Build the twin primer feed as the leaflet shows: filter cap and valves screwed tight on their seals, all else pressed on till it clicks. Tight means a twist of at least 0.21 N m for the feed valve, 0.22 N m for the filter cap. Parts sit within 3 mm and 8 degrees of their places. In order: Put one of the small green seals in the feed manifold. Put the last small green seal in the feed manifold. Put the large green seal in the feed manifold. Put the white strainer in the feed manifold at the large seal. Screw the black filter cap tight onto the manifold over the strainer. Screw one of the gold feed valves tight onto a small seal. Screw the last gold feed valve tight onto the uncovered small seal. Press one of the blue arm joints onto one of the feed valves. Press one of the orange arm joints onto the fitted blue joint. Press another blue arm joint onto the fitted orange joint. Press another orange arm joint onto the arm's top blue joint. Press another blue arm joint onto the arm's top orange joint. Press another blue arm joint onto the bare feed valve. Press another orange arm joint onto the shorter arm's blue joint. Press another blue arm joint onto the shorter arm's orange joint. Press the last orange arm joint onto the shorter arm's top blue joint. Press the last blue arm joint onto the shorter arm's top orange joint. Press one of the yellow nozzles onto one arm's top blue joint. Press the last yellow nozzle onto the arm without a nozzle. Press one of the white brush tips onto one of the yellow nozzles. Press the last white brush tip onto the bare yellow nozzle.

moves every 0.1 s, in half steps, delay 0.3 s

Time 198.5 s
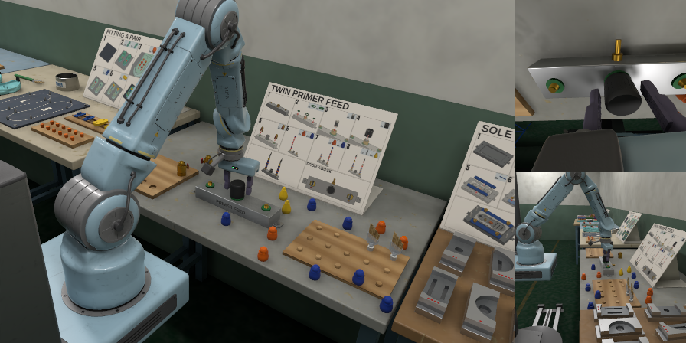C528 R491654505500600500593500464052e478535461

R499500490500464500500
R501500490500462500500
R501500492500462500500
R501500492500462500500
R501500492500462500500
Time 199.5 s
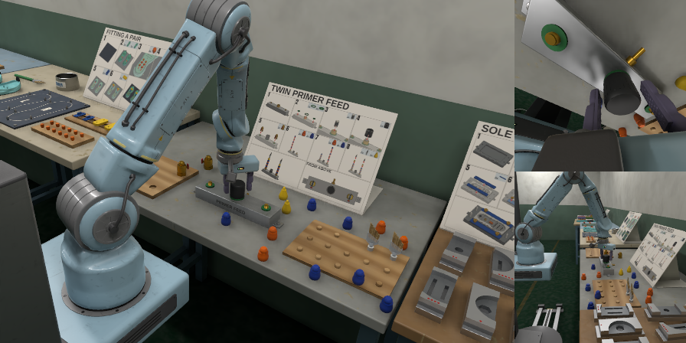C528 R490653501500600500594500534052e484535455

R505500492500462500500
R505500492500462500500
R505500494500462500500
R507500495500462500500
R509500495500462500500
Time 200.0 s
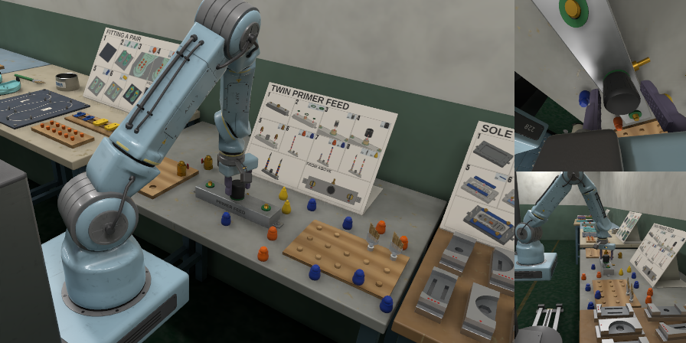C528 R492653498500600500576500565052e488536451

R508500497500462500500
R508500497500462500500
R506500497500462500500
R508500497500462500500
R508500497500462500500
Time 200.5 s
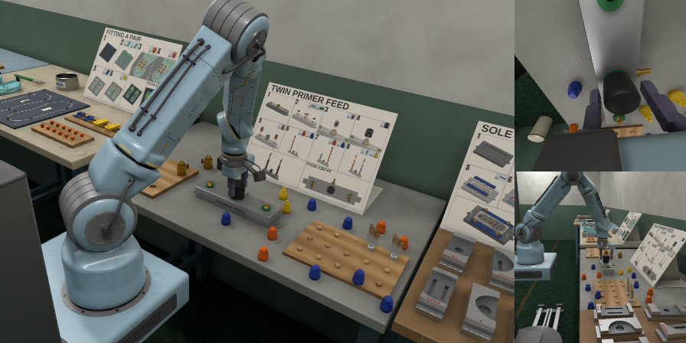C528 R493653497500600500547500588052e492537448

R510502497498462500500
R508502501500462500500
R508500501500462500500
R508498499500466500500
R506500501500476500500
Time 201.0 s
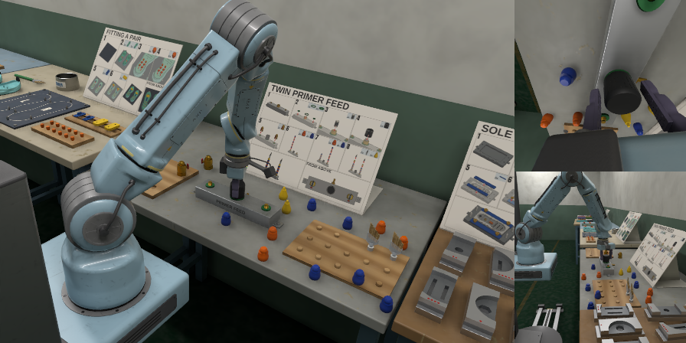C528 R496654496500600500513500599052e496538446

hold
hold
hold
R504500502500486500497
R506500505500470500493
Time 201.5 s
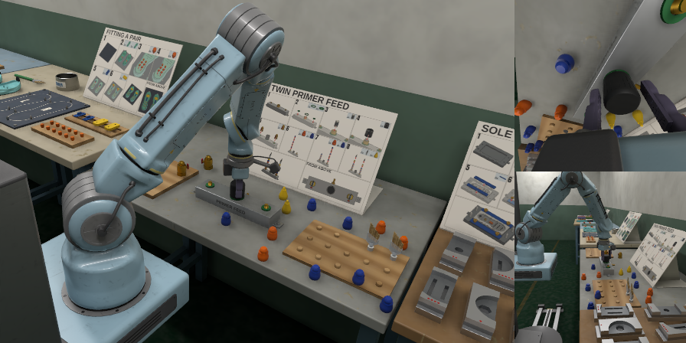C528 R497654496500600500488500599052e498540444

R506500505500466500500
R505500507500468500500
R505500507500472500500
R504500504500476500500
R502500502500486500500
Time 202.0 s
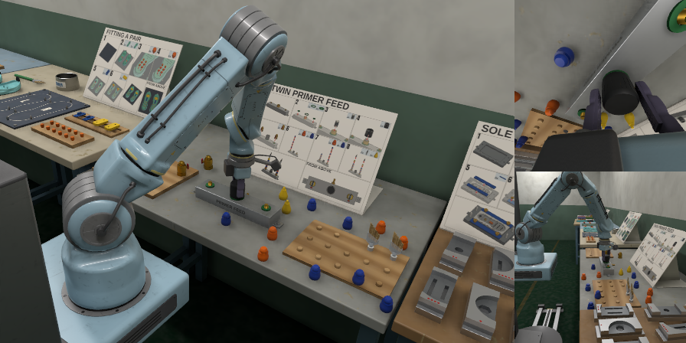C528 R498654497501600500471500596045e500541443

R500500500500496500503
hold
R500500500500500500497
R500500502
hold
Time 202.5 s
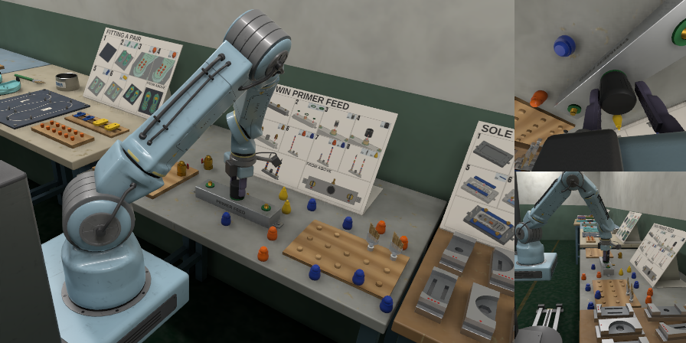C528 R499654498501600500455500589046e502542443

hold
hold
hold
R500500502500500500489
hold
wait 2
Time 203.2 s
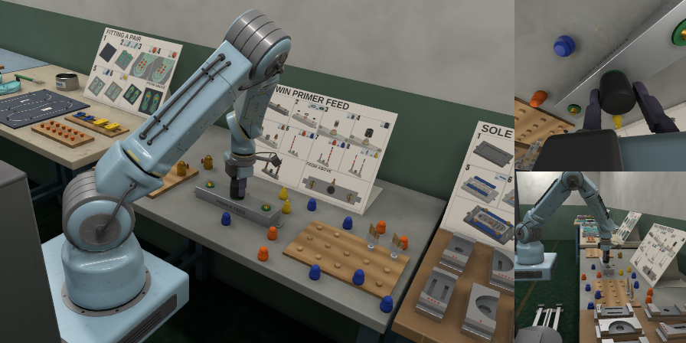C528 R499654498501600500455500589043e502542443

hold
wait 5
R498500500500508500500
R496502500500524500500
R494502499500536500500
R492504499500540500500
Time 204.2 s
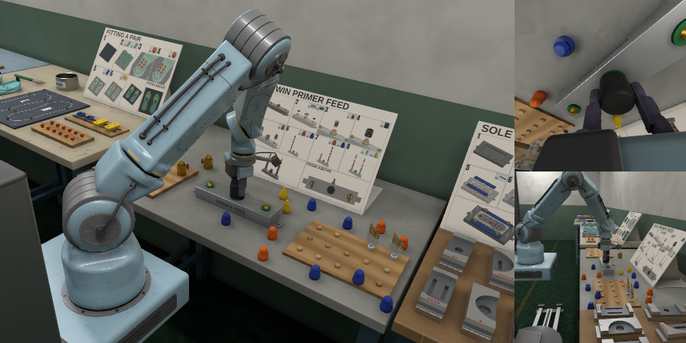C528 R499654498501600500456500590040e501542443

R492502499500540500500
R492502499500538500500
R492502501500538500500
R492502501500540500500
R492502501500540500500
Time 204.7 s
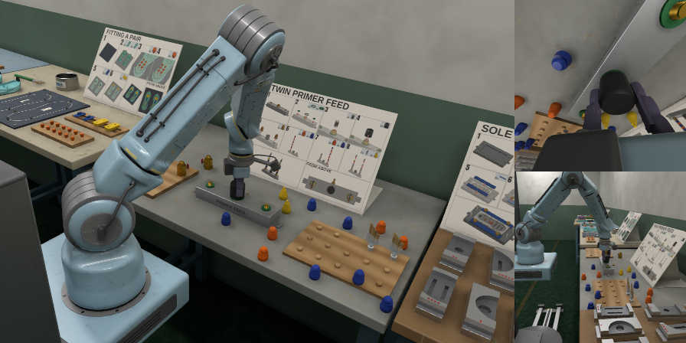C528 R497654498500600500488500599040e498540445

R492502503500540500500
R492502503500540500500
R494502503500538500500
R493502505500538500500
R493502505500538500500
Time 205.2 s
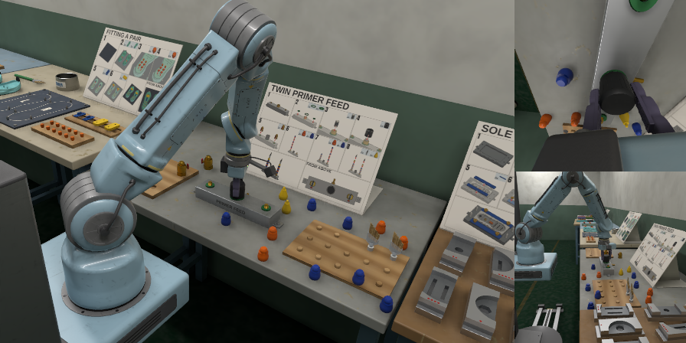C528 R496654498500600500521500598040e495538447

R493502505500540500500
R493502507500540500500
R493502507500540500500
R495502508500538500500
R495502508500538500500
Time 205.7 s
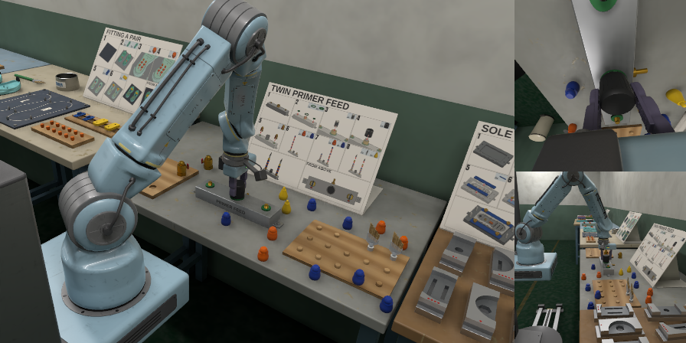C528 R494654498500600499555500584040e491537450

R495502508500538500500
R495502510500538500500
R497502510500540500500
R497502510500540500500
R497502510502538500500
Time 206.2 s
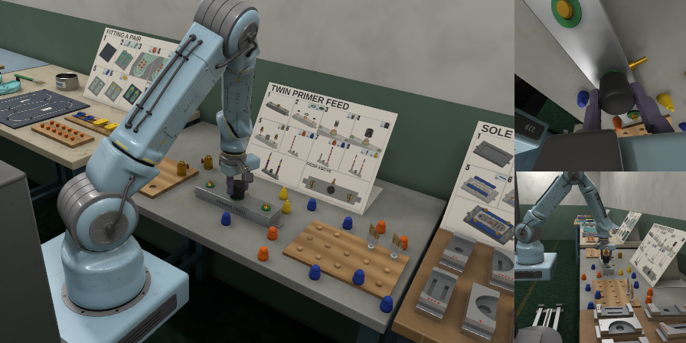C528 R492654499500600499583500555040e486536454

R499502510500538500500
R499502510500540500500
R499502510500540498500
R501502510500538498500
R501502510500538500500
